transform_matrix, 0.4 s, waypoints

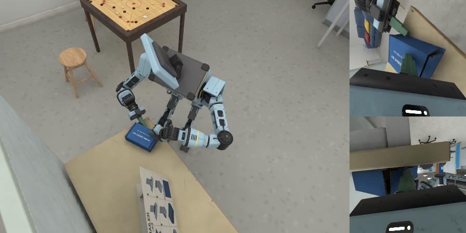R 452 -58 873, 35 86 -38, -93 34 -11, 0. L 499 30 922, 0 -76 -65, 1 65 -76, 0. Base. Camera 1089 498 2251, -49 -25 -83, -51 86 4
right matrix: -0.029 -0.935 0.353 0.452 -0.394 0.336 0.855 -0.058 -0.918 -0.115 -0.379 0.873; gripper: 0.000
left matrix: -1.000 0.005 -0.004 0.499 0.007 0.645 -0.764 0.030 -0.001 -0.764 -0.645 0.922; gripper: 0.000
base: 0.000 0.000 0.000

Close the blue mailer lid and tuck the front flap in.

right matrix: 0.026 -0.933 0.358 0.454 -0.396 0.319 0.861 -0.054 -0.918 -0.164 -0.361 0.872
left matrix: -1.000 0.004 -0.005 0.499 0.007 0.648 -0.762 0.030 0.000 -0.762 -0.648 0.920
